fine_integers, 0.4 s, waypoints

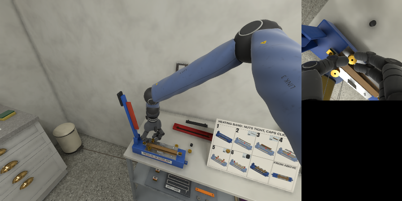R 714 93 86, 0 0 -100, 55 -83 0, 11, tips 0 -18 159, 15 14 161, -15 17 160. Camera 147 11 765, 83 14 -54, 16 -99 0
71435,9328,8621,30070,9095,59,1121,0,-1831,15918,1517,1429,16082,-1517,1652,15990

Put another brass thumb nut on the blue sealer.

71409,9165,8494,31211,-3791,53,0,0,-1116,15550,1517,1023,15905,-1517,797,15511
